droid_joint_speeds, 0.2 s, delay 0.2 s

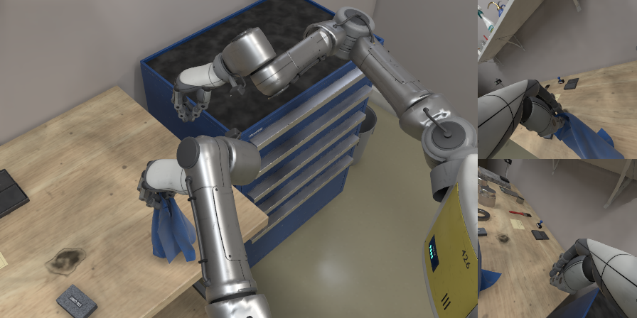R joints 66 81 -46 121 62 -79 67, 658 -345 1158, 15 3 -99, 98 -16 14, 0, tips 18 46 134, 25 58 135, 6 57 135, -11 56 131. L joints 94 28 -55 82 -128 83 -113, 687 -114 1158, 19 -14 -97, -97 9 -21, 0, tips 18 -46 133, 25 -61 135, 7 -60 134, -11 -56 131. Torso joints 697. Camera 518 481 1964, 2 -65 -76, -100 -4 1

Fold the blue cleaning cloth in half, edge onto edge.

[0.00, 0.00, 0.00, 0.00, 0.00, 0.00, 0.00, 1.00, 0.000, 0.000, 0.000, 0.000, 0.000, 0.000, 0.000, 0.000, 0.000, 0.000, 0.000, 0.000, 0.00, 0.00, 0.00, 0.00, 0.00, 0.00, 0.00, 1.00, 0.000, 0.000, 0.000, 0.000, 0.000, 0.000, 0.000, 0.000, 0.000, 0.000, 0.000, 0.000, 0.000]
